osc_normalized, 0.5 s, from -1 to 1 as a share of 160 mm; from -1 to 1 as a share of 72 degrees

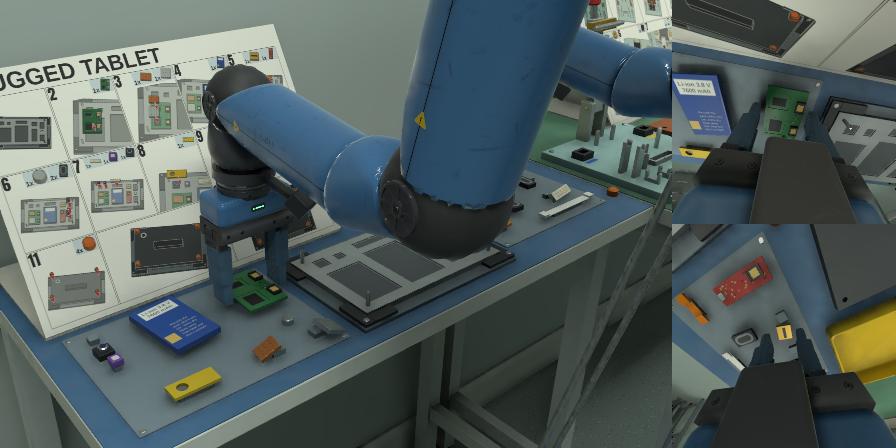R 487 -271 36, 0 0 -100, 95 -31 0, 34. L 479 184 23, 0 0 -100, -1 -100 0, 64. Base. Camera -173 591 487, 69 -57 -45, -64 -77 0

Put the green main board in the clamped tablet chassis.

[0.000, 0.000, 0.000, 0.000, 0.000, 0.000, 0.27, -0.002, 0.001, -0.004, 0.000, 0.000, 0.000, 0.13, 0.000, 0.000, 0.000]
